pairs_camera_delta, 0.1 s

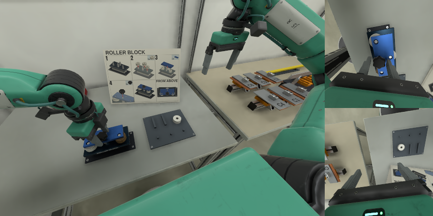R 218 -157 429, 0 70 72, -93 25 -25, 110. L -220 103 394, 0 70 72, 3 -72 70, 46. Base. Camera 463, 0 -70 -72

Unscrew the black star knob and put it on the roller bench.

R: position x=+0 y=+0 z=+0 rotation rx=-0.1 ry=+0.0 rz=+0.0 | L: position x=-3 y=-2 z=+0 rotation rx=-0.1 ry=+17.7 rz=+18.3 | base forward=+0 left=+0 turn_left=+0.0
